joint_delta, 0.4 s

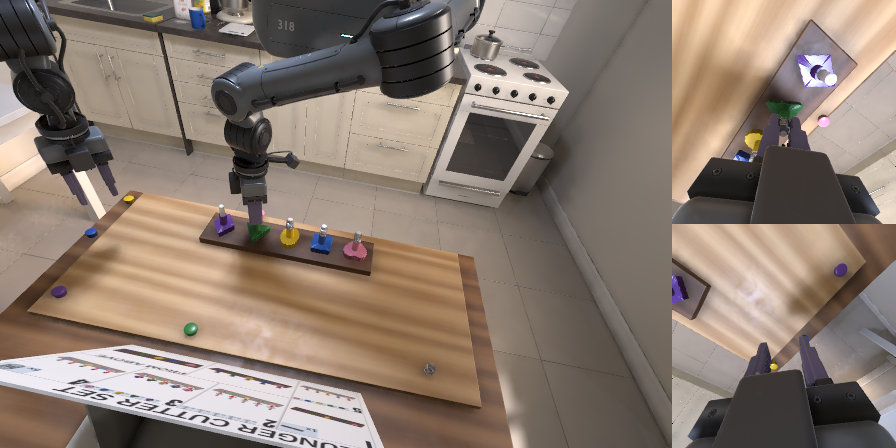R joints 103 67 -121 115 -71 -3 86, 398 -370 157, 0 0 -100, 77 -64 0, 42. L joints 87 -8 -115 99 -67 -6 131, 309 -81 90, 0 0 -100, -91 -42 0, 17. Torso joints 618. Base. Camera 828 133 604, -73 -4 -69, -16 98 11

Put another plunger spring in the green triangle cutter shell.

L499500500500501499501525 B500500500
